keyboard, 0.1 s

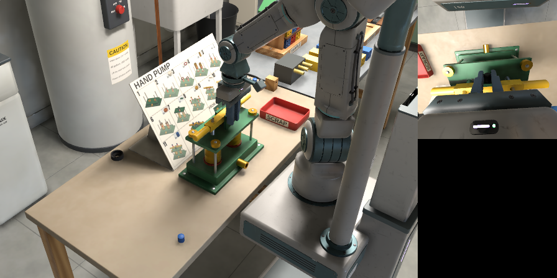R 70 780 1102, 1 100 -1, -59 0 -81, 16. Base. Camera 965, 0 61 79, 100 0 0

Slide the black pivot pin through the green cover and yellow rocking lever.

> z24
